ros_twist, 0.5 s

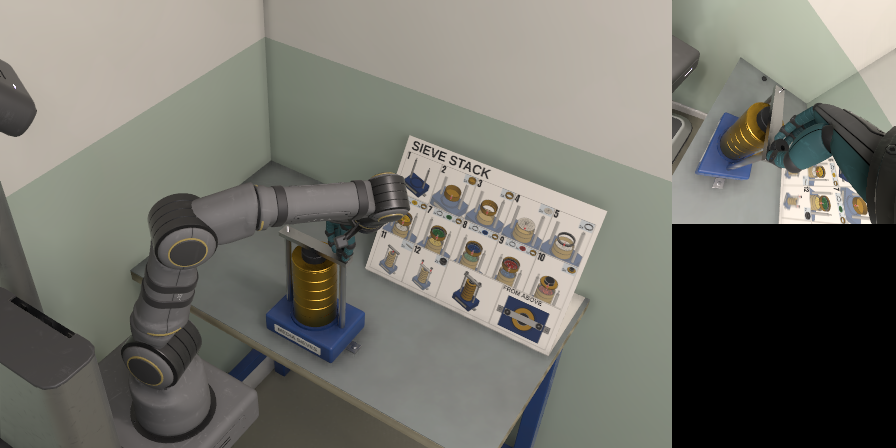R 371 -143 243, -1 0 -100, 41 91 -1, 16, tips 14 24 104, 17 52 105, 3 54 105. Base. Camera -506 -713 1207, 63 42 -65, 56 -83 1

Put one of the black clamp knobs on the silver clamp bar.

twist: {linear: {x: 0.004, y: 0.001, z: -0.001}, angular: {x: 0.01, y: 0.00, z: -2.19}}
gripper: {position: 0.001}
thumb: {thumb_x: -0.003, thumb_y: -0.006, thumb_z: 0.004}
index: {index_x: 0.001, index_y: 0.003, index_z: 0.002}
middle: {middle_x: 0.000, middle_y: 0.000, middle_z: 0.000}
cmd_vel: {linear: {x: 0.000, y: 0.000}, angular: {z: 0.000}}
